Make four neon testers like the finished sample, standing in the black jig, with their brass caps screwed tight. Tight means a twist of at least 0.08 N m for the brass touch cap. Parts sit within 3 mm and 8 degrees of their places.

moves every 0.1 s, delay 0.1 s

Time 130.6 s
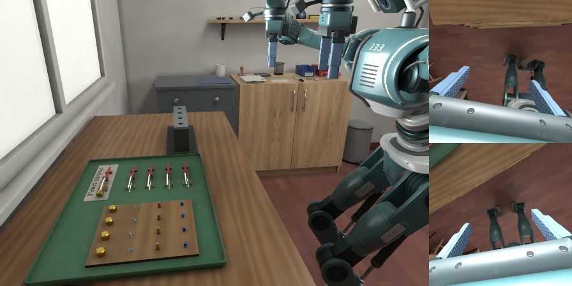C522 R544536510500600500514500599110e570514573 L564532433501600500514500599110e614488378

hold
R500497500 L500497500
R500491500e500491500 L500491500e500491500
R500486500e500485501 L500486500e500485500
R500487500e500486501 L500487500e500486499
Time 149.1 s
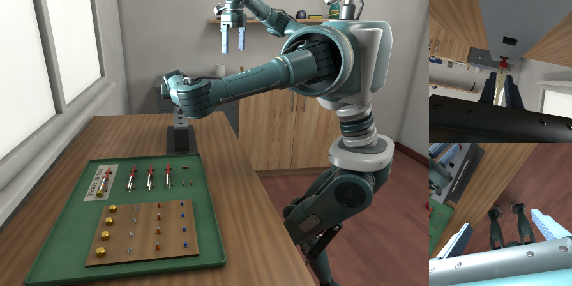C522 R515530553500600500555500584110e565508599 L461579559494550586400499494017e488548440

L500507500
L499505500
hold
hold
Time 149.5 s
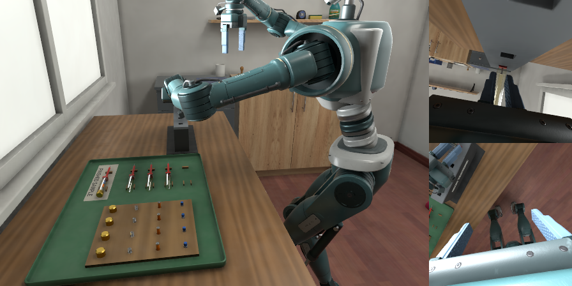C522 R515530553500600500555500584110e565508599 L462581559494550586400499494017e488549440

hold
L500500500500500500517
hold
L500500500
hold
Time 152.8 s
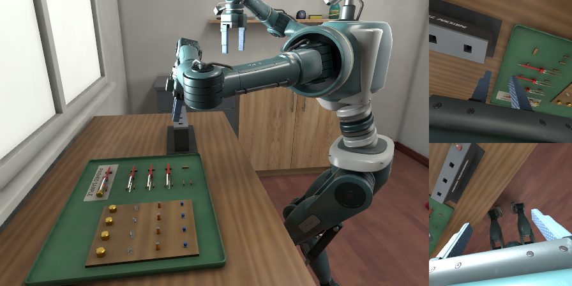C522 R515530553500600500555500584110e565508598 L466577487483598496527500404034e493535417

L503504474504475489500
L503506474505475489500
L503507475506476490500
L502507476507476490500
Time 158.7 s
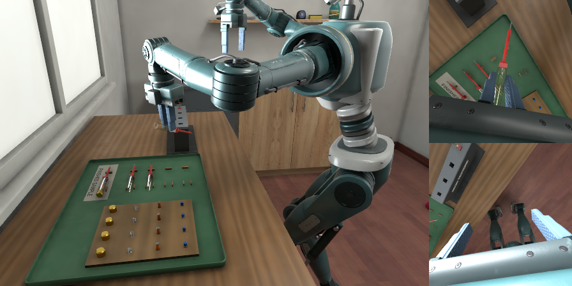C522 R515530553500600500555500584110e565508599 L465573462504600503569500427017e505531401

L496482517493525510500
L496483519495525511500
L496484520496525512500
L495485521496525512500
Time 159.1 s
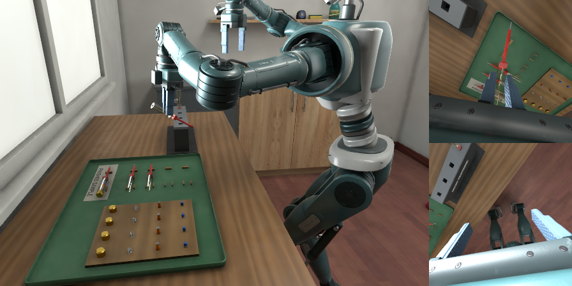C522 R515531553500600500555500584110e565508599 L463564470487599495536500407017e499531408

L495487523497524512500
L496490526499524512500
L496492528500525512500
L496493528502525512500
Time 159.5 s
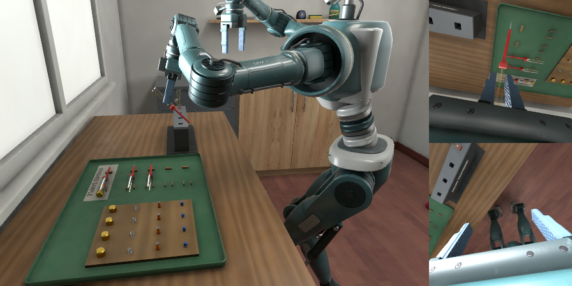C522 R515531553500600500555500584110e565508599 L461559481468595500499500400017e495532413

L496495529503525512500
L496497530504525512500
L495498532505525512500
L496499533506526511500
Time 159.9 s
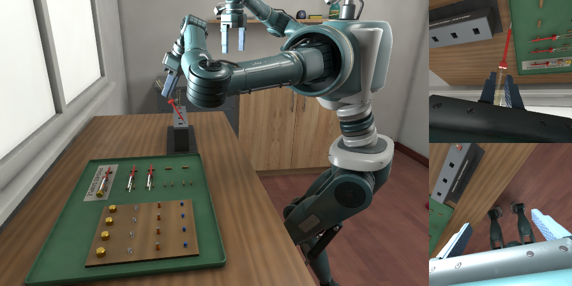C522 R515530553500600500555500584110e565508599 L459557495454587519461500408017e495533414

L497500533507526510500
L498499534508525510500
L498499534509525509500e502503497
L499500535510525508500
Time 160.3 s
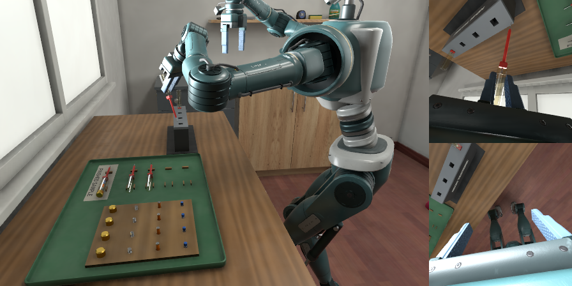C522 R515530553500600500555500584110e565508599 L458556510454576545429499429017e496535413

L500499534511525507500
L500499534512526506500
L500498533512525505500
L501498531512524503500
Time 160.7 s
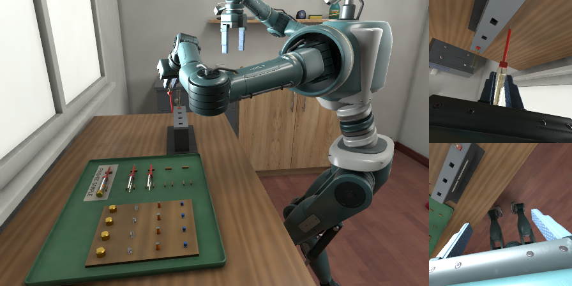C522 R515530553500600500555500584110e565508599 L458556525470563572408499461017e495539416

L502498529511523502500
L502499525509516502500
L501500521505509501500
L500500513502504501500
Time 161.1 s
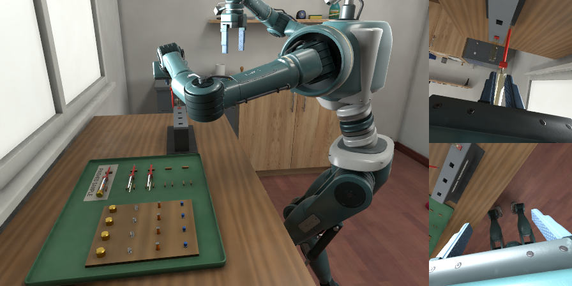C522 R515531553500600500555500584110e565508599 L459555537491551586401500489017e492544423

L500500507
hold
hold
L500500500
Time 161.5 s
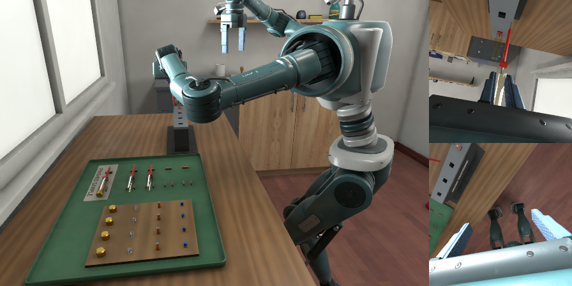C522 R515530553500600500555500584110e565508599 L459555540492550586400499491017e491544425

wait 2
L506502503
L511504505
L512508506499500500500
L509511505
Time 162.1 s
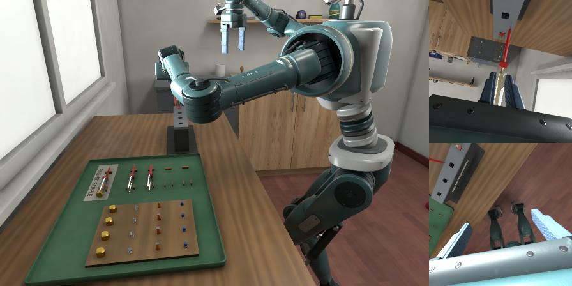C522 R515530553500600500555500584110e565508599 L462557542492550586400499491017e491545425

L505512503
L502510501
L501507500
L501505500
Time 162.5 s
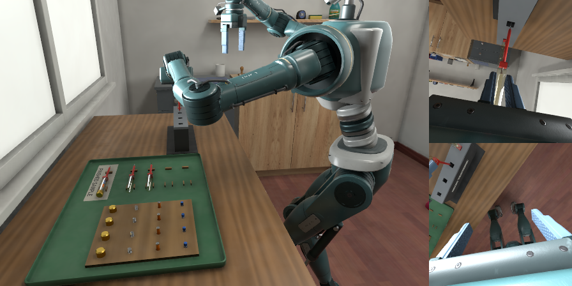C522 R515530553500600500555500584110e565508599 L464561543492550586400499491017e492547425

hold
hold
hold
L500506499
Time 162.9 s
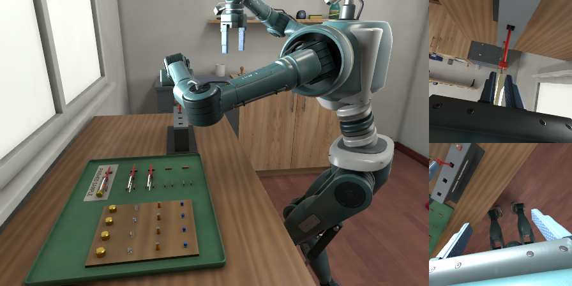C522 R515530553500600500555500584110e565508599 L464562543492550586400499491017e492547425

L499514499
L499523500
L499529501
L500528500e503507499
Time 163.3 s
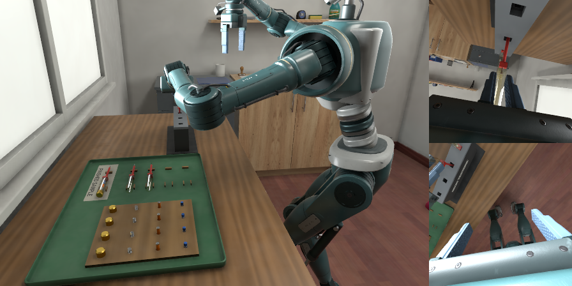C522 R515530553500600500555500584110e565508599 L464571543492550586400499491017e493550424

L500524499e502505499
L500517499
L501513499
L501508500
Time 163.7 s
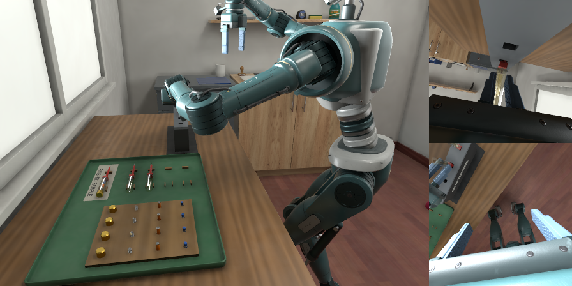C522 R515531553500600500555500584110e565508599 L464580542492550586400499491017e494552424

L500505500
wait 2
L500500500
hold
L500500500500500500517
